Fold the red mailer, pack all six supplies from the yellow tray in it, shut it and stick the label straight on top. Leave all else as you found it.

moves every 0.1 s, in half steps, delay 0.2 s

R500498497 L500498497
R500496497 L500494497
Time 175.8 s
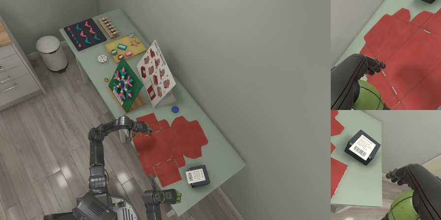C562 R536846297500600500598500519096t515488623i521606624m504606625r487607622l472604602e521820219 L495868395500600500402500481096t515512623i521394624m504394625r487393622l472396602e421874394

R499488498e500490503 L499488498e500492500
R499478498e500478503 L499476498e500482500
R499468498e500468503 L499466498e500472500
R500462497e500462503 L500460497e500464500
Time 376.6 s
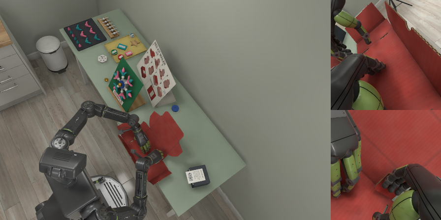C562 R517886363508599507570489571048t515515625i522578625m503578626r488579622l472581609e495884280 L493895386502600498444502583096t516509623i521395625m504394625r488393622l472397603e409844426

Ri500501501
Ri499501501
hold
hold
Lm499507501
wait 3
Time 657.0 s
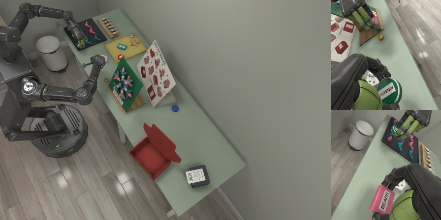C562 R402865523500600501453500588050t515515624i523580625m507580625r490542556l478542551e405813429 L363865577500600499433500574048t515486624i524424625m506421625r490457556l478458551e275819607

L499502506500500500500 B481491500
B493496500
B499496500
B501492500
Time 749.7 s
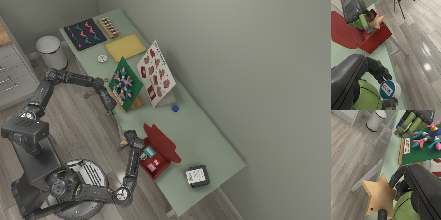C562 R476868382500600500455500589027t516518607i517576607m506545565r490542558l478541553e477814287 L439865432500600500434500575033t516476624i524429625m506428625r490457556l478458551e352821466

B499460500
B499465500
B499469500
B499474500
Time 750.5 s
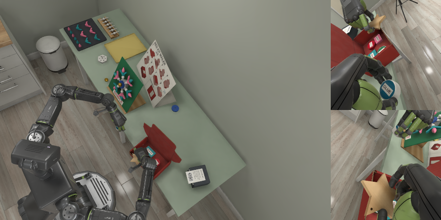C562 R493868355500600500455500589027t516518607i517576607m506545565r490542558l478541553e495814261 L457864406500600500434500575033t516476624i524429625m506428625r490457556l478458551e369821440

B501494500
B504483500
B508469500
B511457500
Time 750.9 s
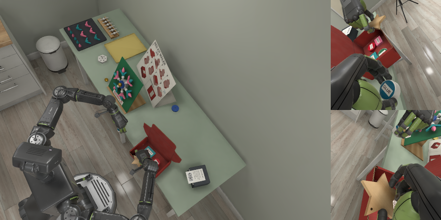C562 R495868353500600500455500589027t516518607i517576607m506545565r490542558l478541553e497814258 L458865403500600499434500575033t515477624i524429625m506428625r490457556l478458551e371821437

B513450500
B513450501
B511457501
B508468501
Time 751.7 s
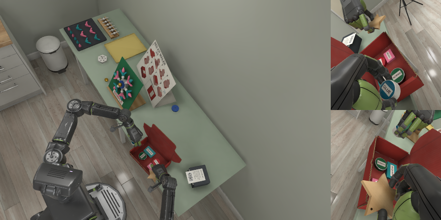C562 R520868331500600501455499589027t516518607i517576607m506545565r490542558l478541553e521814238 L483864382500600500434500575033t515477624i524429625m506428625r490457556l478458551e394821416

hold
hold
hold
R499498498
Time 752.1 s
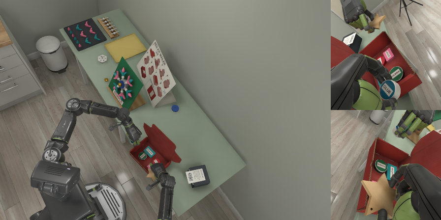C562 R518868332500600500455500589027t516518607i517576607m506545565r490542558l478541553e521814238 L482865383500600499434501575033t515477624i524429625m507428625r490457556l478458551e395821416

hold
hold
R498498501
R499500508500496500500
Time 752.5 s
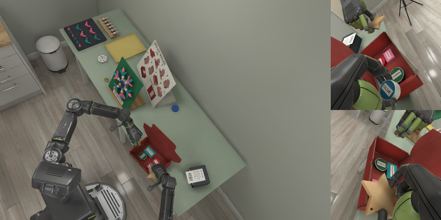C562 R519868332500600500455500589027t516518607i517576607m506545565r490542558l478541553e521814238 L482865382500600500434500575033t515477624i524429625m507428625r490457556l478458551e395821416

R499504520500492500500
R501506536500486500500 Lt502488498
R502508548500482500500
R500512552500482500500
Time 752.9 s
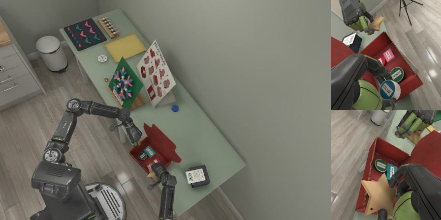C562 R519869334500600500452500588027t516518607i517576607m506545565r490542558l478541553e521815241 L482864382500600500434500575033t515477624i524429625m507428625r490457556l478458551e395821416

R500512552502482499500
R497510551502482499500
R497508551500482500500
R498514546500484500500e488510565
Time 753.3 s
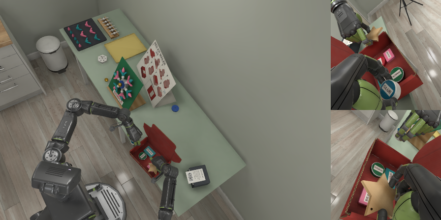C562 R519872345500600500441500581027t516518607i517576607m506545565r490542558l478541553e522818254 L482865383500600499434500575033t516477625i524429625m507428625r490457556l478458551e395821416

R499520537502488499500
R500528524
R501536512500496500500
R501542504
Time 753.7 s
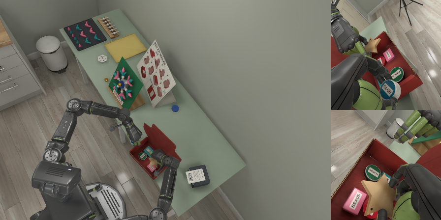C562 R519875356500600500432500573027t516518607i517576607m506545565r490542558l478541553e520821268 L482865383500600499434500575033t516477625i524429625m507428625r490457556l478458551e395821416

R501542502
R500538500
R497534500
R497528500
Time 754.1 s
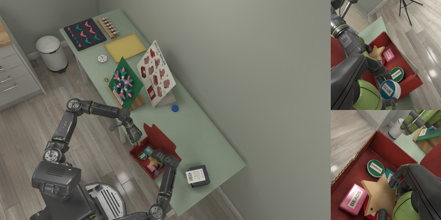C562 R520884358499600500430500572027t516518607i517576607m506545565r490542558l478541553e518826272 L482865383500600499434500575033t516477625i524429625m507428625r490457556l478458551e395821416

R500522500
R500520497e497506507
R499520496
R500514497
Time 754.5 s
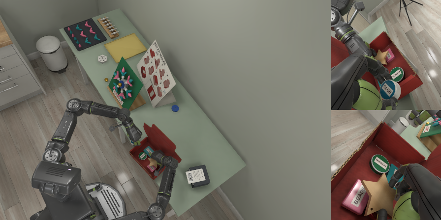C562 R520891358499600500430500572027t516518607i517576607m506545565r490542558l478541553e518830273 L482865383500600499434500575033t516477625i524429625m507428625r490457556l478458551e395821416

R499510498
hold
R499500498
hold
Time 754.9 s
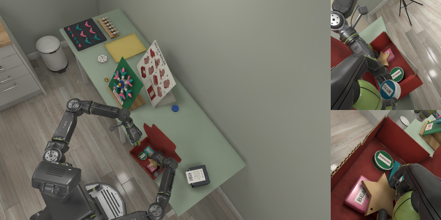C562 R520895358499600500430500572027t516518607i517576607m506545565r490542558l478541553e517832273 L482865383500600499434500575033t516477625i524429625m507428625r490457556l478458551e395821416

hold
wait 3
R499498496
Lt500488497
hold
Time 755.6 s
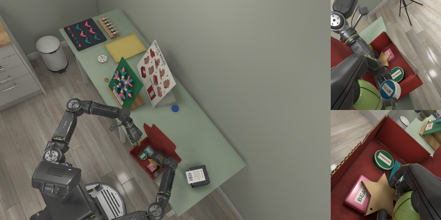C562 R520895358500600500430500572027t516518607i517576607m506545565r490542558l478541553e517832273 L482865383500600499434500575033t516477625i524429625m507428625r490457556l478458551e395821416

hold
Rt499501500i500497500
Rt499500500i500499500
Rt499498500i500502500
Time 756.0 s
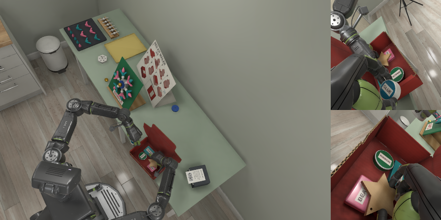C562 R520895358500600500430500572027t516518607i517576607m506545565r490542558l478541553e517832273 L482865383500600499434500575033t516476624i524429625m507428625r490457556l478458551e395821416

Rt500496502i500504502
Ri499503502
hold
hold
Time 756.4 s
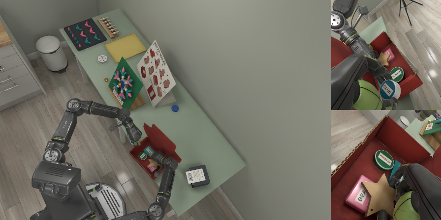C562 R520895358500600500430500572030t515517607i516578608m506545565r490542558l478541553e517832273 L482865383500600499434500575033t516476624i524429625m507428625r490457556l478458551e395821416

Rt500498501
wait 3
R498496497t500498501
R498488497t500497502i500500501
R499478496
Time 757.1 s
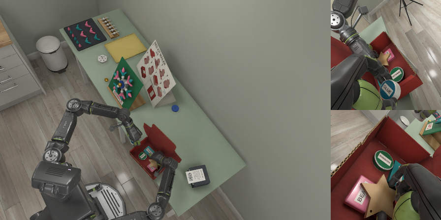C562 R520895358500600500430500572033t515515608i515580610m506545565r490542558l478541553e517832273 L482865383500600499434500575033t516476624i524429625m507428625r490457556l478458551e395821416

R499470496t500499501i500501501m500499504r500499502l500500502
R497466495m500500506r501497503
R495466493t500498504i500503505m500499507r500499506l501498504
R497460490m500500505r500500505l500499503 L505498497
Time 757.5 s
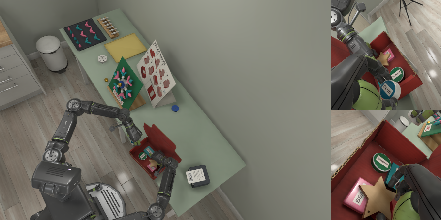C562 R520891358500600500430500572035t515512610i515580611m506544565r490542558l478541553e518830272 L482865383500600499434500575033t516476624i524429625m507428625r490457556l478458551e395821416

R498454487t500498504i500504506m500500503 L517500493
R497452482t500498505i500503505m500500502r500500502l500500502e506470484 L534506486500498500500
R495452479t500497505i500503505r500500502 L548508481500496500500
R494454475502500499500t500495508i500504506 L553512477
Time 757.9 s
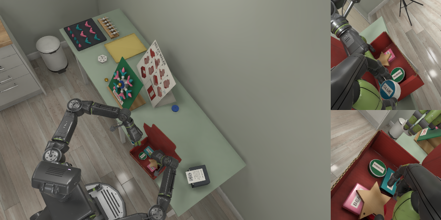C562 R519883356500600500430500572039t515510614i515584616m506544573r490540564l478540557e519826269 L484865382500600499434500575033t516476624i524429625m507428625r490457556l478458551e397821416

R494456470502502499500t500496505 L554514476502496499500
R491466463502504496500t499496504i500504503l501499501 L553514477
R489476456504504495500t500496502i500504502 L552512480502496499500e554500479
R487486450505504494500t501495501i500504501 L544518483e547502479
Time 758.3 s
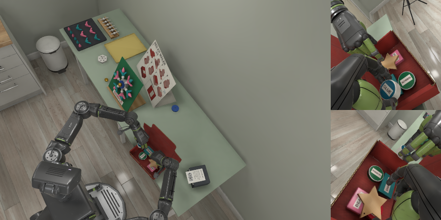C562 R518873351500600501431499572047t515505623i515590624m506543574r490540566l478540558e521820263 L495868378500600499432500573033t516476624i524429625m507428625r490457556l478458551e407823413

R486490446507504493500t501496500i500503500 L534526486503498498500
R487492443507504493500t500495500i500504500 L520540491
R486490446507504493500t499495500i500505500e497490433 L511544495502500496500i500504499m499508497
R489492454505504494500e495490445 L505540497502500496500
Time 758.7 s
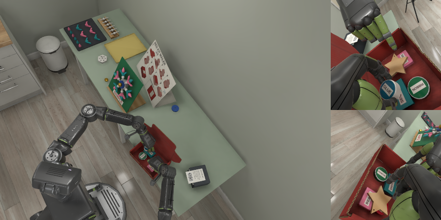C562 R516870341506600505433500574055t516500624i515595625m506543574r490540566l479539559e522817249 L505873375500600501431499572033t516476624i524429625m507428625r490457556l478458551e417824409

R494494467505504497500t500498500i500501500 L505528497502500496500
R497500482
R498498494 L500502500
hold
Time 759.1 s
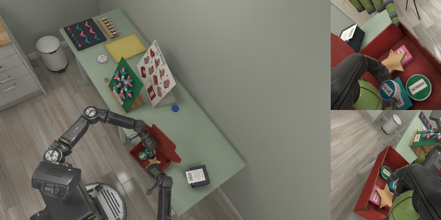C562 R515868332511599510436499577062t515494624i515600625m506543574r490540566l479539559e521816236 L507881374502600502431500572032t516477624i524430625m506429625r490457556l478458551e418828408

hold
hold
hold
R497498500
hold
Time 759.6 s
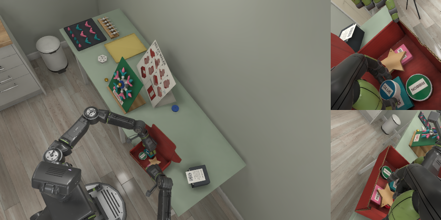C562 R515868331510599510436499577062t515494624i515599625m506543574r490540566l479539559e521816235 L508882374502600502431500572032t516477624i524430625m506429625r490457556l478458551e418828408

hold
L497502500
L498508501
L498514501
L500518500498500501500
L502518499
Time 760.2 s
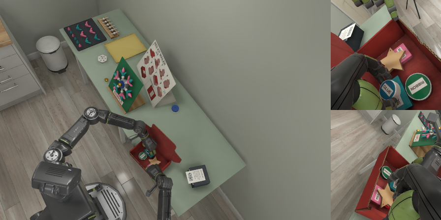C562 R515868331510599510436499577062t515494624i515599625m506543574r490540566l479539559e521816236 L508883374502600502431500572032t516477624i524430625m506429625r490457556l478458551e418829408

L502516499
L500514500500500500500
L498512501
hold
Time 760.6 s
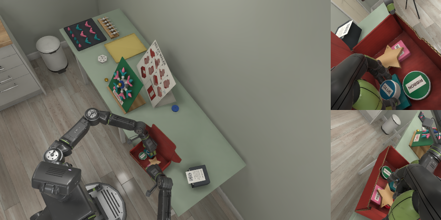C562 R515868331510599510436499577062t515494624i515599625m506543574r490540566l479539559e521816236 L508887374501600501431500572032t516477624i524430625m506429625r490457556l478458551e419831407

hold
hold
Lt500494499i500502500m500503499
Lt499500500i500501500m500501500
Lt500502500i500498500m500498500
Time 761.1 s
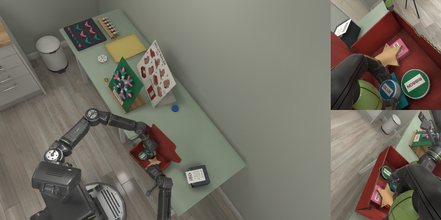C562 R515868331510599510436499577062t515494624i515599625m506543574r490540566l479539559e521816236 L508889374501600501431500572033t516477624i524430625m506429625r490457556l478458551e419832407

Lt500504500i500496500m500496500
Lt500507500i500492500m500493500r500501502l500501501
Li500494500r501503503l500500503
Lt500504500m500498500r500502506l500501504
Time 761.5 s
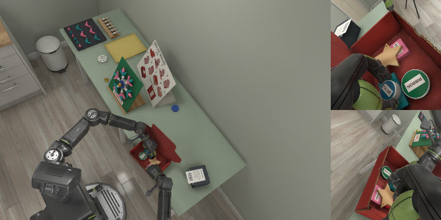C562 R515868331510599510436499577062t515494624i515599625m506543574r490540566l479539559e521816236 L508889374501600501431500572039t515480625i524426625m506425625r490457556l478458551e419832407

Lt500501500r500501504
Ll501502505
Lr500500502l501502503
Lr500500502l501501503
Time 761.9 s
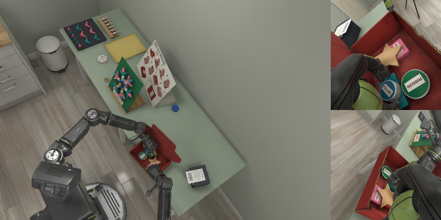C562 R515868331510599510436499577062t515494624i515599625m506543574r490540566l479539559e521816236 L508889374501600501431500572048t515485625i524422625m506422625r490460562l478459555e419832407

Lr500500502
Lr500500502
R491498501t500499500i500501500 L496494498r500500502l500500501
R484498502502498496500 L495484496r500500502
R473500500505496494500t500497500i500503500 L493470497502500499500t500501500i499499500m500499500
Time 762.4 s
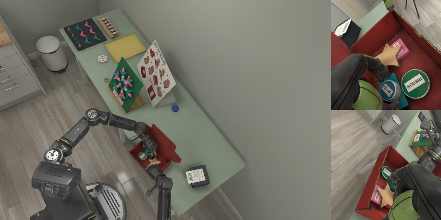C562 R515868331510599510436499577063t515494624i515599625m506543574r490540566l479539559e521816236 L508889374501600501430500572048t515485625i524421625m506422625r490460565l479461559e419832407

R466502497507494493500 L490456500503500498500
R460504496507494493500t500496499i500504499 L481446501504500495500t500503500i500496500m500496500
R458506500507494493500 L473440504505500494500t500503500i500497500e473462517
R461506503507494493500t500497499e500494503 L463442509507500493500t500506500i500495500m500494500
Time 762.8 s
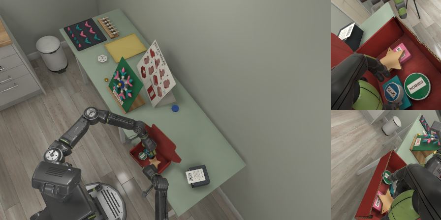C562 R509869331514598514433499575067t515491624i515601625m506543574r490540566l479539559e520816234 L507882374503600503430500572050t515486625i523421625m506421625r490460566l479461560e418829408

R466506507507496493500e500494507 L454448518509498491500i500496500
R470508514505498494500 L449458529510498490500t500506500i500494500m500494500
R476514515504498495500 L446472538510498490500
R480516517505500494500 L444476545512498489500t500506500i500494500m500494500
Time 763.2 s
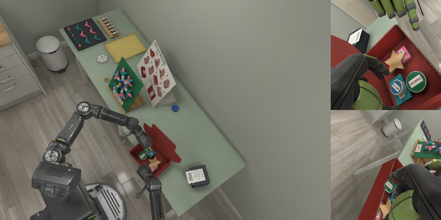C562 R502871333519596519431499572072t515488623i515605624m506543574r490540566l479539559e520815234 L499870377509599509430500571062t515491625i524415625m506415625r490460566l479461560e409822412

R478518518505500494500 L440478547512498489500
R477514519505500497500 L440478547512500486500t500506500i500494500m500494500
R478512518505500497500 L443482551511502485500
R478514518504500495500 L449484549513504484500t500506500i500494500m500494500
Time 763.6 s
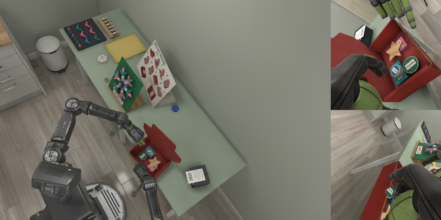C562 R497875337523595522430500572072t515488623i515605624m506543574r490540566l479539559e521816238 L487865388518597518429500570074t515498625i524408625m506408625r490460566l479461560e393820417

R478514518504500495500 L456482546513510481500
R483516517505500497500 L461478542514514478500t500506500i500495500m500494500
R489516515 L465478540513516476500
R494516512503500498500 L467480540513516476500t500505499i500495499m500494500e439502490
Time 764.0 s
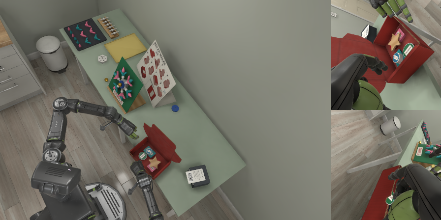C562 R493878341526593525430500572072t515488623i515605624m506543574r490540566l479539559e522816243 L477861399532591525433503574088t515504625i524401625m506402625r490460566l479461560e376821418

R500516510 L467482543513516476500
R503516508 L470486541512516479500t500504499i500496499m500496500
R503512505 L478490531510512486500
R503504500 L488492518506508491500
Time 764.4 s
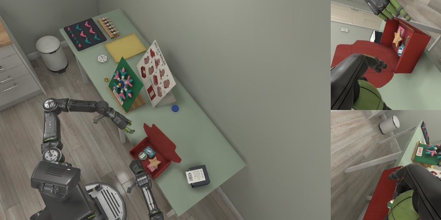C562 R492882344527593526431500572072t515488623i515605624m506543574r490540566l479539559e522818246 L471857408551581529443507582096t515510624i524396625m506395625r490460566l479461560e361822415

R502500499 L495496506
L499496498502500499500
hold
hold
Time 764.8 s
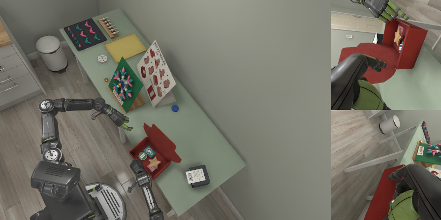C562 R493883345527593526431500572072t515488623i515605624m506543574r490540566l479539559e522819247 L469856412557577529448507585096t515512623i524394624m506394625r490460566l479461560e356823414

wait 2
R499498496
hold
L501498494
R500498497
L500498497
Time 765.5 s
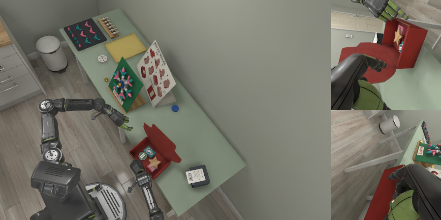C562 R493883345527593526430500572072t515488623i515605624m506543574r490540566l479539559e522819247 L469856412557577529447507585096t515512623i524394624m506394625r490460566l479461560e356823414

hold
R500498497
hold
R503498500
R506500505
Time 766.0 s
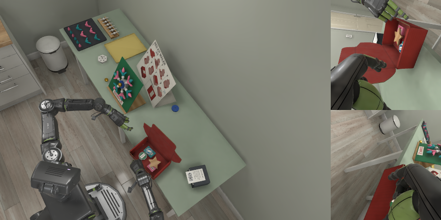C562 R493883345527593526430500572072t515488623i515605624m506543574r490540566l479539559e522819247 L469856412557577529447507585096t515512623i524394624m506394625r490460566l479461560e357823414

R507500510500502500500
R508498514500504500500
R508498519500504500500
R508498519500506500500
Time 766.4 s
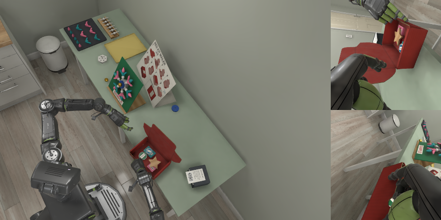C562 R494883347527593526431500573072t515488623i515605624m506543574r490540566l479539559e522820248 L469856412557577529447507585096t515512623i524394624m506394625r490460566l479461560e357823414

R510498517500506500500e498494521
R511498519500506500500 Le500500500
R511498519500506500500
R511496519502506499500
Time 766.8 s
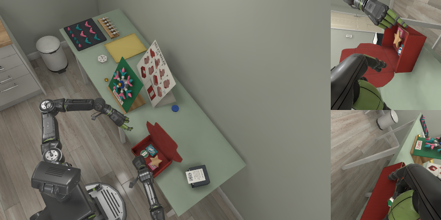C562 R496884351528593524434500575072t515487623i515605624m506543574r490540566l479539559e522819252 L469857412557577529447507585096t515512623i524394624m506394625r490460566l479461560e357824414

R509502516500506500500
R510498517502506499500
R508498519502506499500
R509498520500506500500
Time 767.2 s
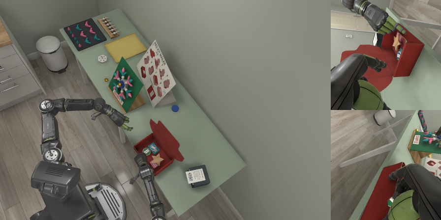C562 R499884356529593523438500578072t515487623i515605624m506543574r490540566l479539559e521818257 L469856412557577529447507585096t515512623i524394624m506394625r490460566l479461560e357823414

R510498517500506500500
R509498516500506500500
R505498511
R503496508502502499500
